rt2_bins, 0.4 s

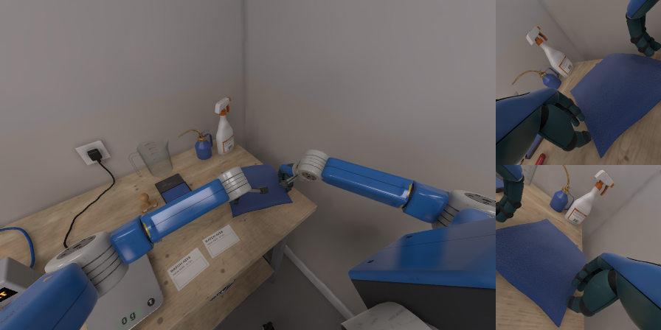R 558 -328 116, 0 0 -100, 100 -6 0, 21, tips 15 29 124, 21 65 126, 4 65 125. L 565 -127 116, 0 0 -100, -100 6 0, 21, tips 15 -29 124, 21 -65 125, 4 -65 126. Base. Head -19 42. Camera 133 -30 677, 70 -24 -67, -33 -95 0

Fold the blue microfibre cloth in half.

0 126 125 118 127 127 128 200 128 128 128 128 128 128 128 128 128 127 129 118 128 128 128 200 128 128 128 128 128 128 128 128 128 128 128 128 128 128
